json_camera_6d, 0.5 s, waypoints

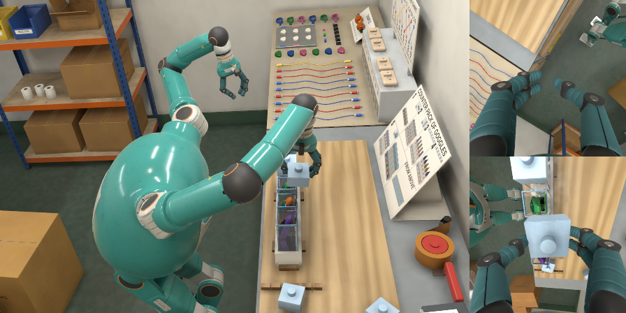R 187 41 1486, 2 73 68, 100 3 -6, 57, tips 0 -36 145, 12 38 146, -12 38 147. L 9 -236 1885, 28 77 57, -87 45 -18, 16, tips 0 17 145, 12 -16 146, -12 -16 147. Base. Camera 1220, -11 -79 -60
{"right": {"position": [0.187, 0.041, 1.486], "rotation": [0.062, -0.679, 0.731, 0.998, 0.029, -0.058], "gripper": 0.057, "thumb": [0.000, -0.036, 0.145], "index": [0.012, 0.038, 0.146], "middle": [-0.012, 0.038, 0.147]}, "left": {"position": [0.009, -0.236, 1.885], "rotation": [0.401, 0.449, -0.799, -0.872, 0.454, -0.183], "gripper": 0.016, "thumb": [0.000, 0.017, 0.145], "index": [0.012, -0.016, 0.146], "middle": [-0.012, -0.016, 0.147]}, "base": [0.000, 0.000, 0.000]}

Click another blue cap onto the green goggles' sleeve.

{"right": {"position": [0.159, 0.040, 1.520], "rotation": [0.071, -0.685, 0.726, 0.997, 0.043, -0.057], "gripper": 0.042, "thumb": [0.000, -0.004, 0.134], "index": [0.012, 0.010, 0.139], "middle": [-0.012, 0.010, 0.140]}, "left": {"position": [0.009, -0.236, 1.885], "rotation": [0.400, 0.448, -0.799, -0.872, 0.454, -0.182], "gripper": 0.016, "thumb": [0.000, 0.017, 0.145], "index": [0.012, -0.016, 0.146], "middle": [-0.012, -0.016, 0.146]}, "base": [0.000, 0.000, 0.000]}
